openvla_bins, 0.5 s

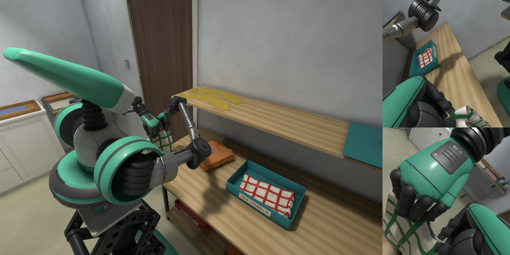R -164 10 1056, 0 86 51, -91 -22 36, 0, tips 16 34 124, 21 49 125, 3 47 125, -12 47 122, -28 49 109. L -224 57 985, 2 87 49, -84 -26 49, 0, tips 14 -31 124, 21 -45 124, 2 -46 125, -12 -46 120, -27 -49 109. Base. Camera 786, -1 -86 -51

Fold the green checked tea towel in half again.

175 163 99 128 125 126 0 128 128 128 128 128 128 128 128 128 128 128 128 128 128 128 176 163 98 129 126 126 0 128 128 128 128 128 128 128 128 128 128 128 128 128 128 128 128 128 128
